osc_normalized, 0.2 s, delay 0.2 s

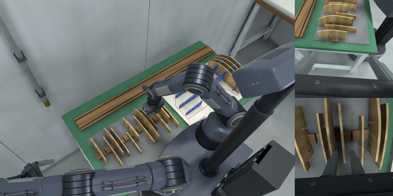R 366 -27 113, 0 0 -100, -11 -99 0, 24. L 395 511 211, -9 -76 -64, -99 11 0, 110. Base. Camera -22 465 1191, 37 -42 -83, -69 -72 5

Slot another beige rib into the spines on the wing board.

[-0.001, 0.029, -0.134, 0.001, -0.005, -0.003, 0.51, 0.000, 0.000, 0.000, 0.000, 0.000, 0.000, -1.00, 0.000, 0.000, 0.000]
